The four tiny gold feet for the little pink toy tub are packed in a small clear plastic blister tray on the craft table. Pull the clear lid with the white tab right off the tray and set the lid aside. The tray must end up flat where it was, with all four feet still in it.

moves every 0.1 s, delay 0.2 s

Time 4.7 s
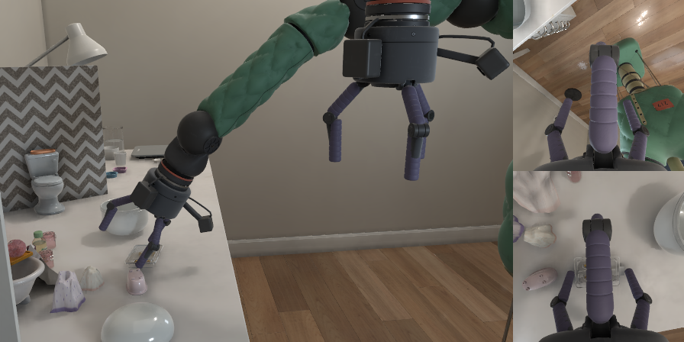C514 R441590455446584503458470586102e544488471 L534536381500600500486500599102e598421356

hold
R502500500
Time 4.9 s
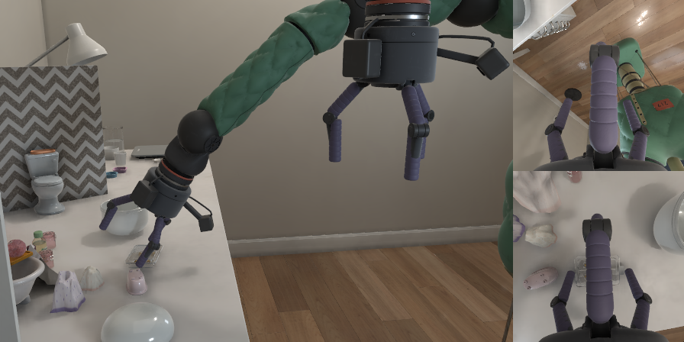C514 R442590455446584503458470586102e544488471 L534536381500600500486500599102e598421356

R502500500
hold
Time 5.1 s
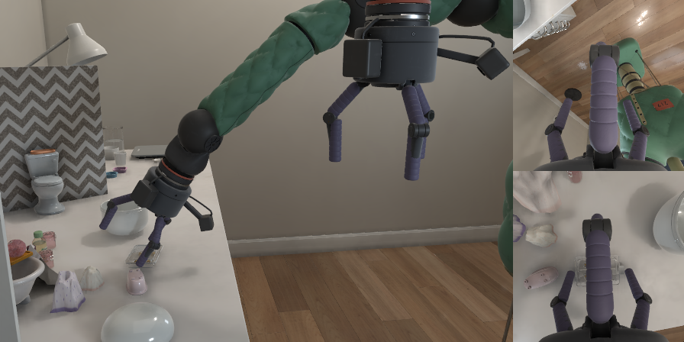C514 R442590455446584503458470586102e545488471 L534536381500600500486500599102e598421356

hold
R502498500500500501487
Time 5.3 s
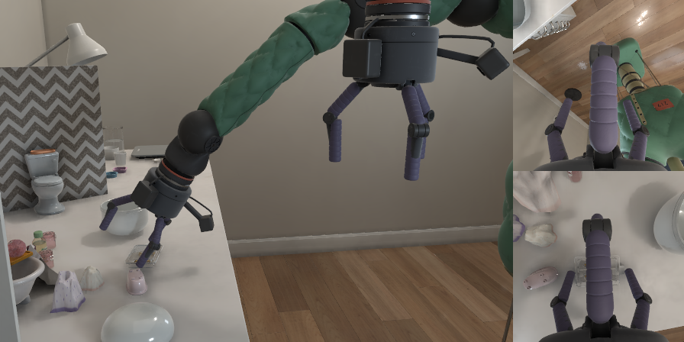C514 R442590455446584503458470586102e544488471 L534536381500600500486500599102e598421356

hold
hold
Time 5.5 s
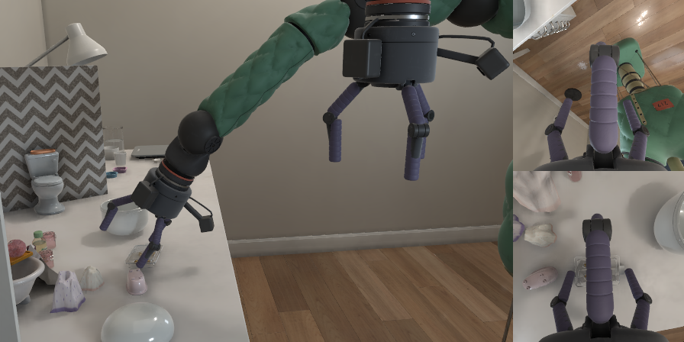C514 R442590455446584503458470586102e544488471 L534536381500600500486500599102e598421356

hold
hold
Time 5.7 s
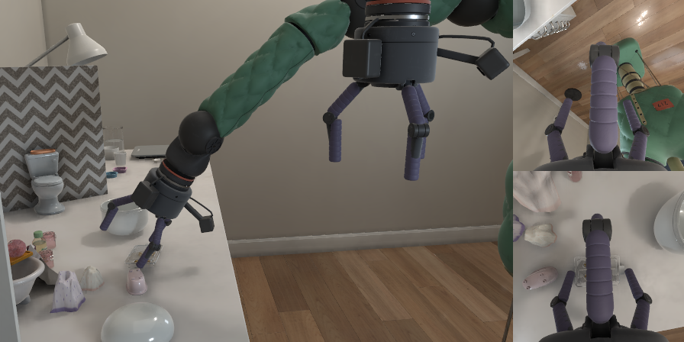C514 R442590455445584503458470586102e545488471 L534536381500600500486500599102e598421356

hold
hold
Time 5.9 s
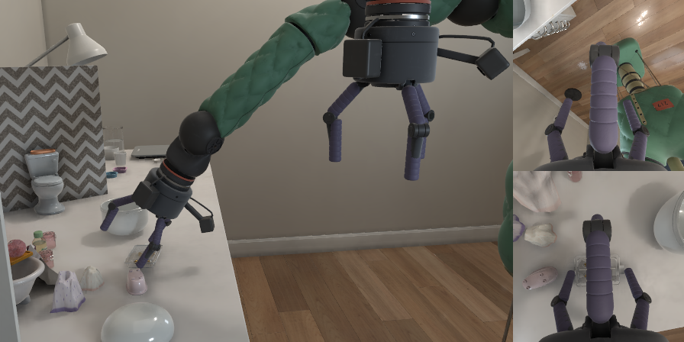C514 R442590455445584503458470586100e545488471 L534536381500600500486500599102e598421356

R502497500
hold
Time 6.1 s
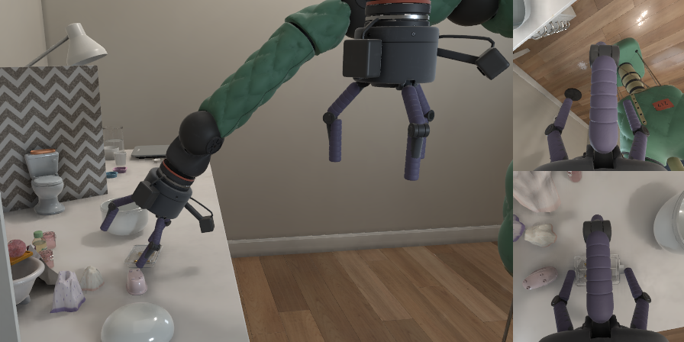C514 R442590455445584503458470586099e545488471 L534536381500600500486500599102e598421356

hold
hold
R501498500
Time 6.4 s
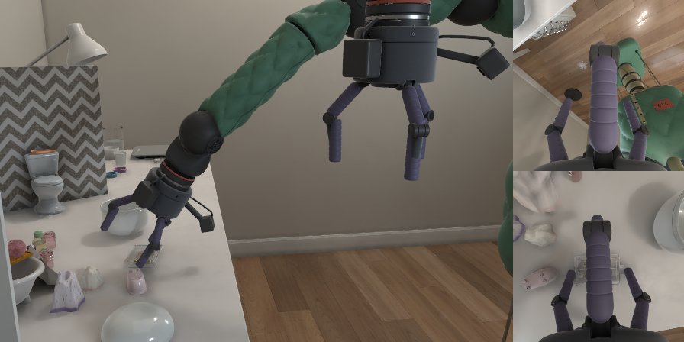C514 R442590455445583503458470586099e545487471 L534536381500600500486500599102e598421356

hold
hold
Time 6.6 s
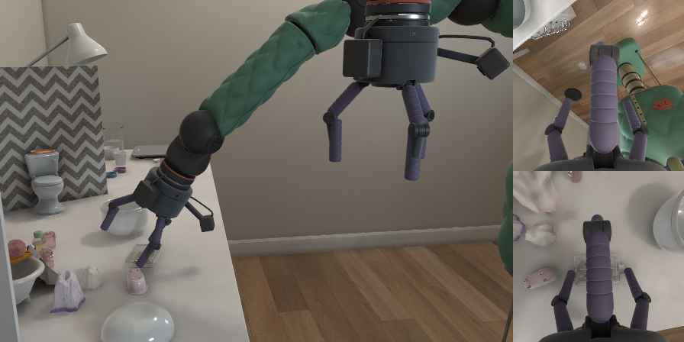C514 R442590455445584502458470586099e545487471 L534536381500600500486500599102e598421356

hold
R502497499500500500514
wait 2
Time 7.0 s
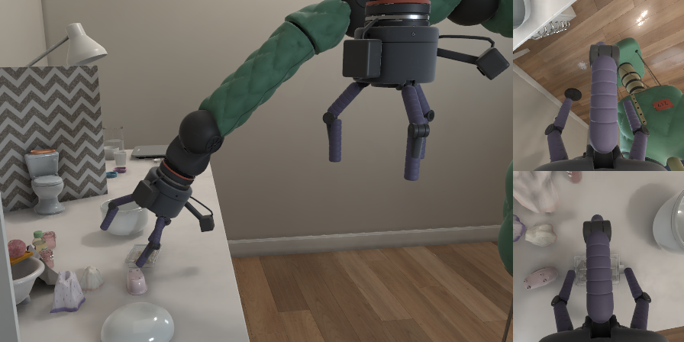C514 R442590455445584503458470586099e545487471 L534536381500600500486500599102e598421356

R501497500498500500500
R501497501497500500500
